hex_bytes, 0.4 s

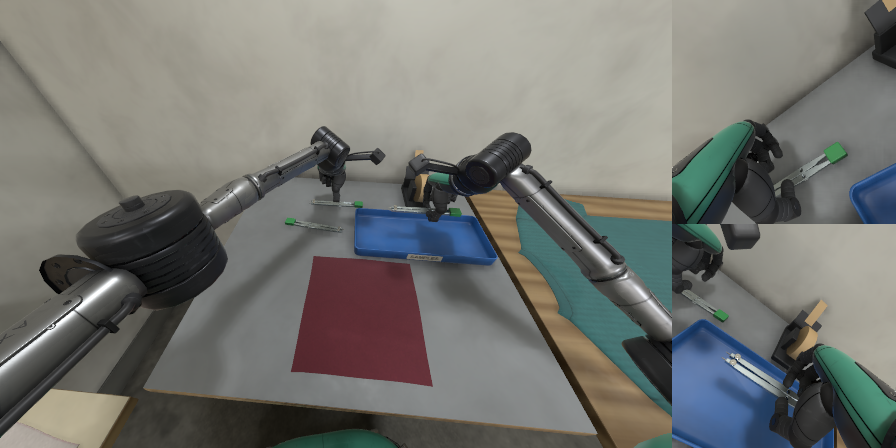R 226 345 402, -1 100 1, 9 -1 100, 6, tips 18 32 106, 18 61 108, 6 45 63, -10 43 56, -22 42 51. L 14 395 537, 0 100 -1, -5 -1 -100, 18, tips 17 -24 106, 17 -70 108, 6 -44 74, -10 -40 66, -22 -39 60. Base. Camera 431, 2 69 72, 100 -3 0

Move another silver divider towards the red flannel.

800800800800800800FFF8008008008008008008008008008008008008008008007EB80A978800800800D15800800800800800800800800800800800800800800800800800800
